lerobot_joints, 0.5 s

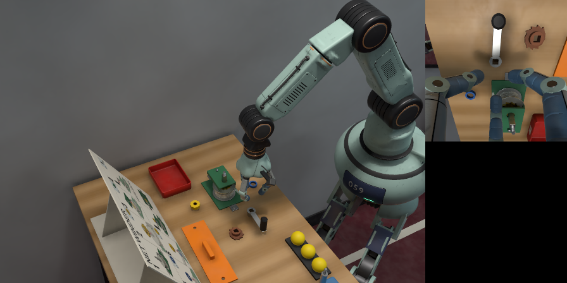R joints 26 19 108 6 44 22, 396 -199 99, 0 0 -100, 61 -79 0, 38, tips 0 -27 146, 23 14 146, -24 14 146. Torso joints 221. Base. Camera 1207 342 1118, -58 -49 -65, -65 76 0
{"j1.pos": 25.9, "j2.pos": 19.4, "j3.pos": 108.2, "j4.pos": 6.3, "j5.pos": 43.8, "j6.pos": 22.2, "grip.pos": 27, "thumb_x.pos": 0.0, "thumb_y.pos": -26.8, "thumb_z.pos": 145.8, "index_x.pos": 23.2, "index_y.pos": 13.5, "index_z.pos": 145.7, "middle_x.pos": -23.6, "middle_y.pos": 13.6, "middle_z.pos": 145.7, "t1.pos": 221.2, "forward.pos": 0.0, "left.pos": 0.0, "turn_left.pos": 0.0}

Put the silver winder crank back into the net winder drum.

{"j1.pos": 25.5, "j2.pos": 21.2, "j3.pos": 109.0, "j4.pos": 6.9, "j5.pos": 41.2, "j6.pos": 22.0, "grip.pos": 27, "thumb_x.pos": 0.0, "thumb_y.pos": -27.9, "thumb_z.pos": 146.3, "index_x.pos": 24.0, "index_y.pos": 13.4, "index_z.pos": 146.1, "middle_x.pos": -23.5, "middle_y.pos": 13.5, "middle_z.pos": 147.1, "t1.pos": 221.2, "forward.pos": 0.0, "left.pos": 0.0, "turn_left.pos": 0.0}
